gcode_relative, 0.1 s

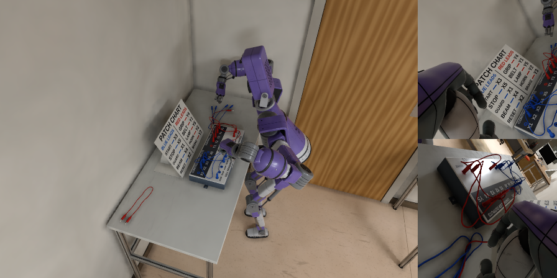R 334 -391 136, 26 1 -97, -2 100 1, 10, tips 17 29 106, 18 65 108, 7 43 74, -10 40 66. L 291 380 419, 16 -21 -96, -58 77 -26, 10, tips 17 -29 106, 18 -65 107, 6 -43 74, -10 -40 66. Base. Camera 331 1340 1466, 3 -71 -70, -100 -4 -1

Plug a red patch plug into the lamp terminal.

T1 G91 G1 X-0.2 Y-6.6 Z-9.2 A0.3 B7.3 C-2.0 S10.6
T2 G91 G1 X0.0 Y0.0 Z0.0 A0.0 B0.0 C0.0 S10.7
